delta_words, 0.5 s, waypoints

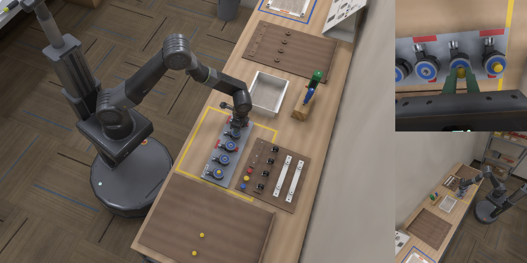R 194 1327 788, 0 100 0, 40 0 92, 17. Base. Camera 2189, 0 86 50, 100 0 0

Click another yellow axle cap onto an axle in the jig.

R left 1 down 3 near 2 close 10
